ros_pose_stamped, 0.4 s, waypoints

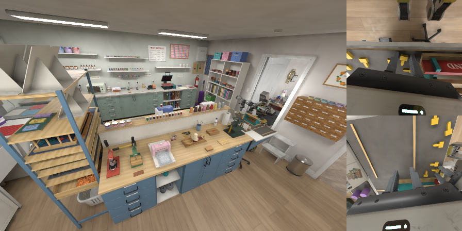R 372 -183 137, 3 8 -100, -99 -13 -4, 30. L 217 -100 24, 17 -4 -99, 22 97 0, 30. Base. Camera 2633 1242 1199, -37 -79 -49, -92 40 5
right_pose: {position: {x: 0.3719, y: -0.1827, z: 0.1373}, orientation: {x: -0.751, y: 0.659, z: 0.014, w: 0.039}}
right_gripper: {position: 0.0302}
left_pose: {position: {x: 0.2167, y: -0.1002, z: 0.0236}, orientation: {x: 0.112, y: 0.990, z: -0.011, w: 0.085}}
left_gripper: {position: 0.0299}
base: {forward: 0.0000, left: 0.0000, turn_left: 0.000}

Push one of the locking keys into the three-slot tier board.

right_pose: {position: {x: 0.3718, y: -0.1827, z: 0.1372}, orientation: {x: -0.751, y: 0.659, z: 0.014, w: 0.039}}
left_pose: {position: {x: 0.2170, y: -0.1012, z: 0.0237}, orientation: {x: 0.112, y: 0.990, z: -0.011, w: 0.085}}
left_gripper: {position: 0.0000}
